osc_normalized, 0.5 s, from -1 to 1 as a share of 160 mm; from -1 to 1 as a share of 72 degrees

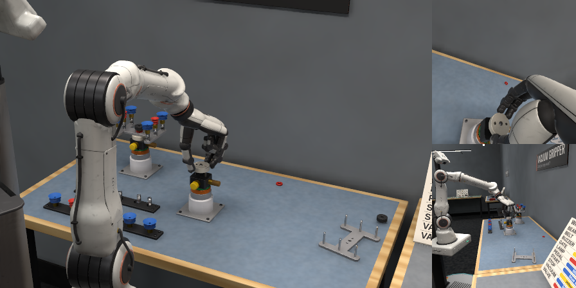R 546 261 157, 0 0 -100, 100 -6 0, 42, tips 22 33 177, 33 97 178, 9 96 178, -15 61 80, -31 59 72. Camera -455 -955 917, 60 69 -41, 76 -65 1

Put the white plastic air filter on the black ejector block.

[0.000, -0.003, -0.027, 0.000, 0.000, 0.000, 0.59, 0.000, 0.000, 0.000, 0.000, 0.000, 0.000, 0.000, 0.000, 0.000, 0.000, 0.000, 0.000, 0.000, 0.000, 0.000]
